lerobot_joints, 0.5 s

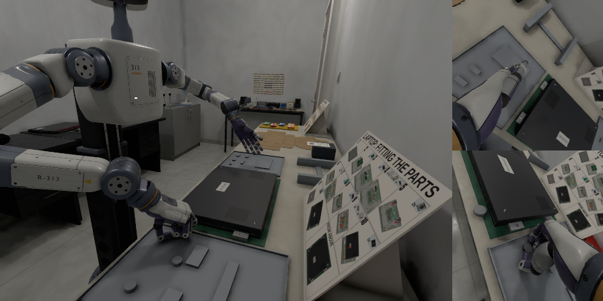R joints 1 67 -30 117 60 -39 -6, 419 -281 -10, 2 1 -100, 76 65 2, 12, tips 17 27 106, 18 64 108, 6 43 74, -10 40 66, -21 39 59. L joints 6 77 -29 127 53 -43 129, 465 256 110, 30 -81 -50, -54 -58 61, 30, tips 56 -104 74, 27 -143 97, 4 -154 102, -18 -145 97, -40 -123 85. Torso joints 719. Base. Camera 688 -690 380, -31 90 -30, 94 33 3
{"right_j1.pos": 0.7, "right_j2.pos": 67.3, "right_j3.pos": -29.7, "right_j4.pos": 116.7, "right_j5.pos": 59.5, "right_j6.pos": -39.0, "right_j7.pos": -5.7, "right_grip.pos": 12, "right_thumb_x.pos": 17.4, "right_thumb_y.pos": 27.1, "right_thumb_z.pos": 106.1, "right_index_x.pos": 17.6, "right_index_y.pos": 64.2, "right_index_z.pos": 107.6, "right_middle_x.pos": 6.1, "right_middle_y.pos": 43.1, "right_middle_z.pos": 73.8, "right_ring_x.pos": -9.9, "right_ring_y.pos": 40.1, "right_ring_z.pos": 65.9, "right_little_x.pos": -21.1, "right_little_y.pos": 39.2, "right_little_z.pos": 59.4, "left_j1.pos": 6.2, "left_j2.pos": 77.5, "left_j3.pos": -28.7, "left_j4.pos": 126.9, "left_j5.pos": 52.6, "left_j6.pos": -42.6, "left_j7.pos": 128.7, "left_grip.pos": 31, "left_thumb_x.pos": 55.9, "left_thumb_y.pos": -104.0, "left_thumb_z.pos": 74.1, "left_index_x.pos": 26.8, "left_index_y.pos": -143.4, "left_index_z.pos": 97.1, "left_middle_x.pos": 4.3, "left_middle_y.pos": -153.7, "left_middle_z.pos": 101.7, "left_ring_x.pos": -17.7, "left_ring_y.pos": -145.0, "left_ring_z.pos": 97.4, "left_little_x.pos": -39.7, "left_little_y.pos": -122.9, "left_little_z.pos": 85.3, "t1.pos": 718.7, "forward.pos": 0.0, "left.pos": 0.0, "turn_left.pos": 0.0}

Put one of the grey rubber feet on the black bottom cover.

{"right_j1.pos": 0.8, "right_j2.pos": 67.2, "right_j3.pos": -29.7, "right_j4.pos": 116.6, "right_j5.pos": 59.5, "right_j6.pos": -39.0, "right_j7.pos": -5.8, "right_grip.pos": 6, "right_thumb_x.pos": 17.3, "right_thumb_y.pos": 31.3, "right_thumb_z.pos": 105.6, "right_index_x.pos": 18.1, "right_index_y.pos": 58.2, "right_index_z.pos": 106.3, "right_middle_x.pos": 6.1, "right_middle_y.pos": 43.1, "right_middle_z.pos": 71.8, "right_ring_x.pos": -9.9, "right_ring_y.pos": 40.1, "right_ring_z.pos": 63.9, "right_little_x.pos": -21.1, "right_little_y.pos": 39.2, "right_little_z.pos": 57.4, "left_j1.pos": 6.2, "left_j2.pos": 77.4, "left_j3.pos": -28.7, "left_j4.pos": 126.8, "left_j5.pos": 52.7, "left_j6.pos": -42.7, "left_j7.pos": 128.7, "left_grip.pos": 31, "left_thumb_x.pos": 56.7, "left_thumb_y.pos": -104.0, "left_thumb_z.pos": 73.8, "left_index_x.pos": 26.9, "left_index_y.pos": -143.4, "left_index_z.pos": 97.2, "left_middle_x.pos": 4.3, "left_middle_y.pos": -152.8, "left_middle_z.pos": 102.6, "left_ring_x.pos": -17.6, "left_ring_y.pos": -144.7, "left_ring_z.pos": 97.7, "left_little_x.pos": -39.7, "left_little_y.pos": -122.5, "left_little_z.pos": 85.3, "t1.pos": 718.7, "forward.pos": 0.0, "left.pos": 0.0, "turn_left.pos": 0.0}
